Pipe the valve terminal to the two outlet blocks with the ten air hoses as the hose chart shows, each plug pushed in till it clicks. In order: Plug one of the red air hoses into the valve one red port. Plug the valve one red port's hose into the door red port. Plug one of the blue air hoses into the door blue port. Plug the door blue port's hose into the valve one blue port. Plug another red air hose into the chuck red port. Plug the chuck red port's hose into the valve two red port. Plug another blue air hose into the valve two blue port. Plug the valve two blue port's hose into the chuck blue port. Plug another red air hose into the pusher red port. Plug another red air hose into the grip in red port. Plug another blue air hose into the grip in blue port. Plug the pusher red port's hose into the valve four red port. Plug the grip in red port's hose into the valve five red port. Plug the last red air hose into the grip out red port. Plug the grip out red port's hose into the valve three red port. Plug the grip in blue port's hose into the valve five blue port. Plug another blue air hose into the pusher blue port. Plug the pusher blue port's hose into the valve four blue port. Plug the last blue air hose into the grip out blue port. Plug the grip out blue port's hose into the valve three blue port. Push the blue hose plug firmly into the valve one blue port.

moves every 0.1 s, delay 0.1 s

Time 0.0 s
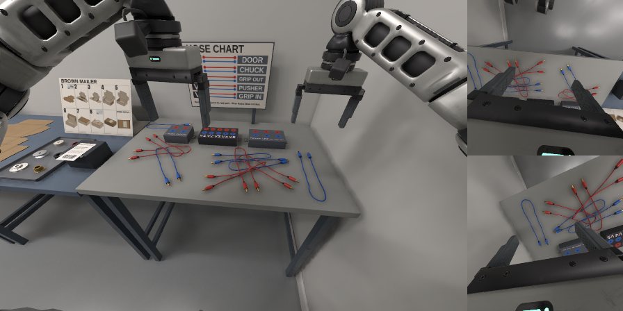C538 R554551343500600500403500523110e582526284 L470540323500600500403500524110e408517304 E513539

hold
R500497500 L500497500
R500490500e500490500 L500490500e500491500
R500482500e500482500 L500482500e500482500
R500479500e500479500 L500479500e500478500
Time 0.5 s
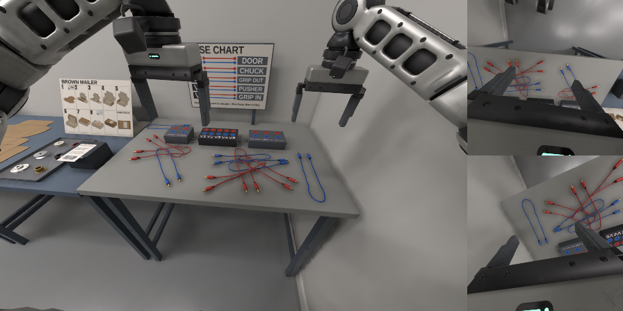C538 R554550343500600500403500523110e581525284 L470539323500600500403500524110e408517304 E513539

R500481500e500481500 L500481500e500480500
R500486500e501485500 L500486500e499485500
hold
hold
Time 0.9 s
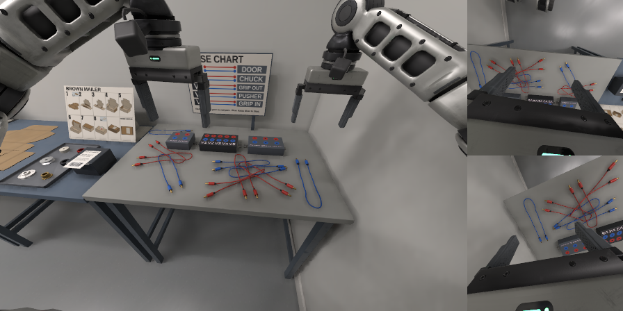C538 R554551343500600500403500523110e582526284 L470540323500600500403500524110e408517304 E513538

hold
hold
hold
hold
B501500504
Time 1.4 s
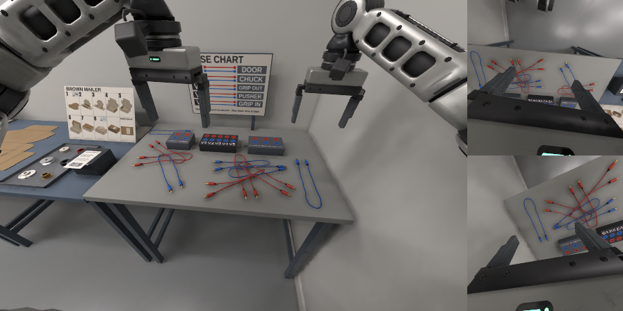C538 R554551343500600500403500523110e582526284 L470540323500600500403500524110e408517304 E513538

B503500511
B504500518
B506500525
R499500500 B507500531
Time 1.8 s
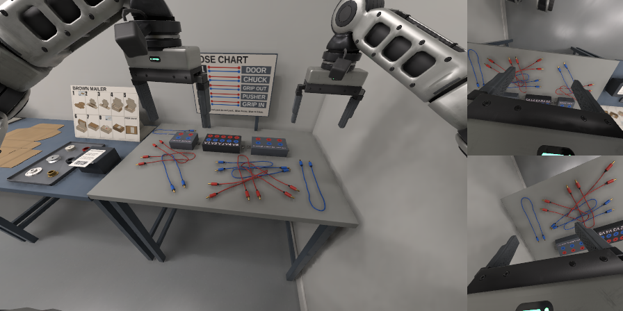C538 R554551343500600500403500523110e581526285 L470540323500600500403500524110e407517303 E513539

R499500501 L499500500 B509500538
R499500501 B511501544
B512501550
B513501555
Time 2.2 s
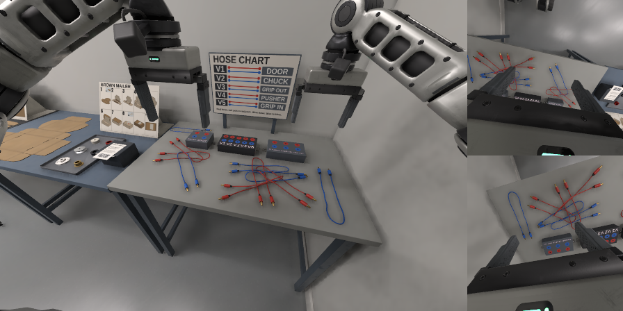C538 R554551343500600500403500523110e580526286 L469540323500600500403500524110e406517303 E513538

B514501560
R499500500 B515501565
B516501569
L499500500 B517501573
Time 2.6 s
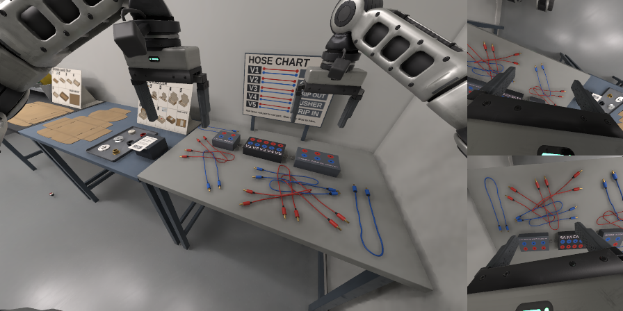C538 R554551343500600500403500523110e579526287 L469540323500600500403500524110e405517302 E513539

B518501576
B519501578
B519501580
B519501582
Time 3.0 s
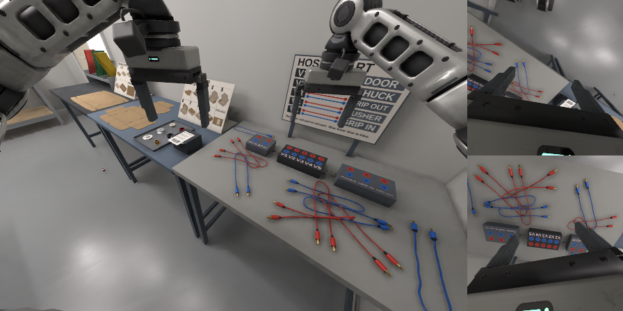C538 R554551343500600500403500523110e581526284 L469540323500600500403500524110e407517304 E513539

B520502583
B520502582
B519501582
B519501581
